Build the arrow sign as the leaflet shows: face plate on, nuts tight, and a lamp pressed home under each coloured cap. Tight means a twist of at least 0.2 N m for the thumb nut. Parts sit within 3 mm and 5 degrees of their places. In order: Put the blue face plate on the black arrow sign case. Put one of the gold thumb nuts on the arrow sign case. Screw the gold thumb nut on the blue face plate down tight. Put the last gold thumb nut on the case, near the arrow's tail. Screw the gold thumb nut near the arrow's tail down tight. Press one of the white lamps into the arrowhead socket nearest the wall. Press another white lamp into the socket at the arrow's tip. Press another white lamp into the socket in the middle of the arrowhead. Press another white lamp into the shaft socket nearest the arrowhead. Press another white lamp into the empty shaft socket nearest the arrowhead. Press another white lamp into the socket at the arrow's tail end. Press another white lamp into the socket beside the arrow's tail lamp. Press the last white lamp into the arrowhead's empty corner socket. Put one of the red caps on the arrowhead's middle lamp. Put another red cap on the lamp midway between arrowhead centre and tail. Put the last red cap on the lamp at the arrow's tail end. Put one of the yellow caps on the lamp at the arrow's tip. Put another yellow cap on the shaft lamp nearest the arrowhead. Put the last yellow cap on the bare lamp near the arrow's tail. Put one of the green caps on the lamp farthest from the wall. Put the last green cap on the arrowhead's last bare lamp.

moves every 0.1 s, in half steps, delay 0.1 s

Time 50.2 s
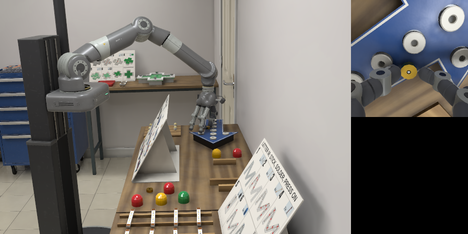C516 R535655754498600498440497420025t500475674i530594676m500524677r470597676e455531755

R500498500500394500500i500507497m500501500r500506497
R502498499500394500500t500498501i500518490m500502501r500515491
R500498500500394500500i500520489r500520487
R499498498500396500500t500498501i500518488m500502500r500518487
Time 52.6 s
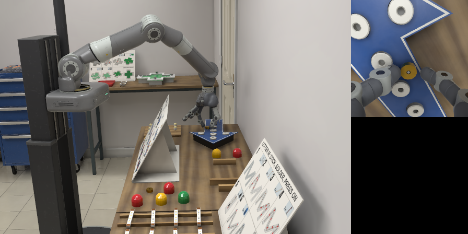C516 R535655754497600502417497555028t500475675i530625657m500526678r470625657e470528708

Rt500495501
Rt500495501
R499502498t500494502
Rt500501501m500496500
R501506497t500503501m500495500
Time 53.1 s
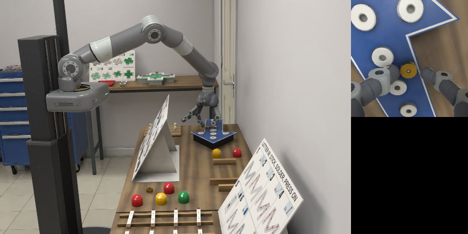C516 R535655754497600502412497547030t500473675i530625657m500526678r470625657e471529707

R501508497t500504500m500495500
R499508498t500504500m500495500
Rt500501500m500496499
R497504499500508500500t500506498i500496503m500488496r500497503
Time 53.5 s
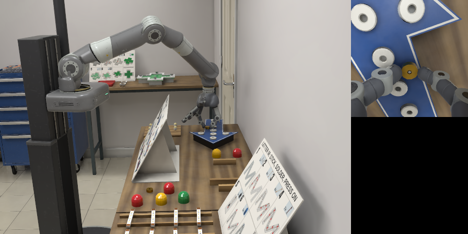C516 R535656754497600502412497547022t500477675i530625657m500522678r470625657e471529707

R497504497500518500500t500510496i500492506m500481492r500493506
R497502497500540500500t500511496i500493506m500481492r500491507
R497502497499564503500t500512496i500492506m500480492r500492506
R497504497499584503500i500492506r500492506
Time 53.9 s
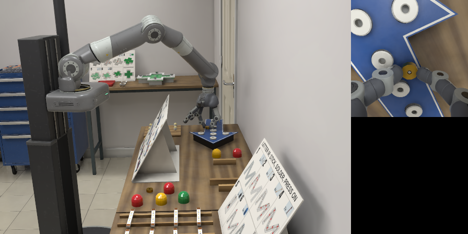C516 R535656754498600502420497560019t500478675i530618662m500520677r470619662e471528708

R497502499500598500500i500492506r500492505
R497502499500604500500i500492505r500492505
R497504499501608502500i500492505r500492505
R497502499501610502500i500492504r500492505
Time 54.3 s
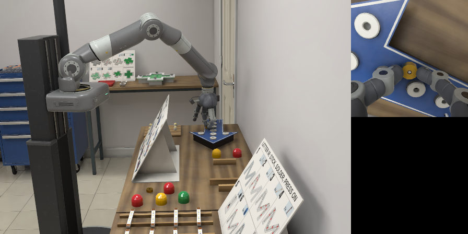C516 R536656754500600503477497597018t500479675i530609669m500520677r470608669e469525713

R496502502500610500500i500492504r500492505
R496502502500608500500
R498502501500606500500i500493503e485490546
R498502501500608500500
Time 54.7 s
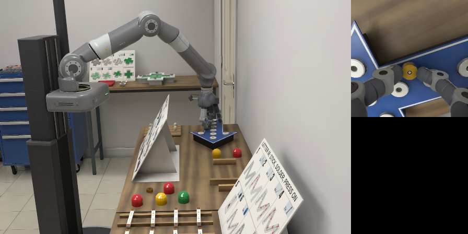C516 R535656754502600502556497582018t500479675i530600674m500520677r470600675e466523720

R499502503500608500500
R499502503500608500500
R499502503500608500500
R501502502500606500500
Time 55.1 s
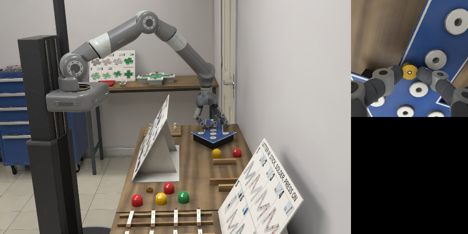C516 R535656754503600500599497515018t500479675i530595676m500520677r470599675e463522730

R501502502500606500500
R501502502499608498500
R501502502499608498500
R500502500500606500500
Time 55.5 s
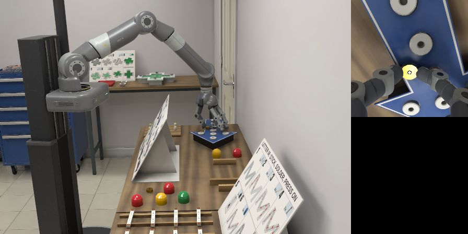C516 R535656754502600498578498438018t500479675i530595676m500520677r470599675e460523740

R502502499500606500500
R502502499498608501500
R502502499497608499500
R502502499499608498500
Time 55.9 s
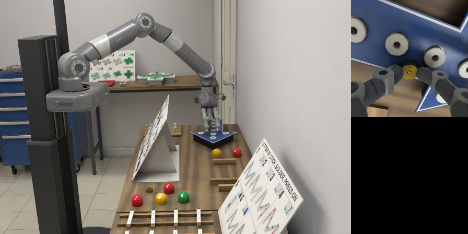C516 R535656754500600498518498402018t500478675i530595676m500520677r470599675e457527748

R501502497500606500500
R501502497498608501500
R501502497498606501500
R501504497500586500500
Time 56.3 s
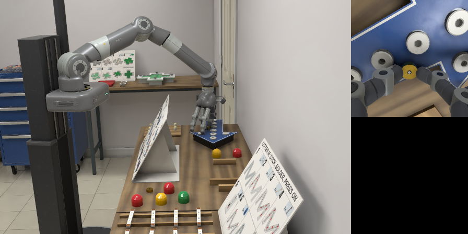C516 R535656754498600498433497426018t500478675i530595676m500520677r470599675e455531756

R499502498500562500500
R499502498498536501500
hold
hold
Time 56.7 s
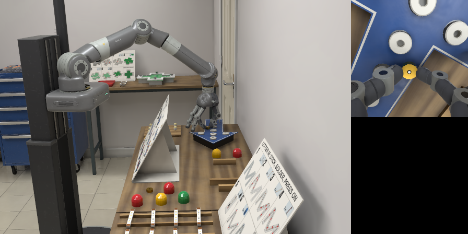C516 R535656754497600500406497467018t500479675i530595676m500520677r470599675e453534759

R500502496t500509497m500485494
R498500496t500503499m500494498
R498498496t500499500m500501500
R499496498500496500500t500498500m500502500
R501496497500476500500t500497500m500503500
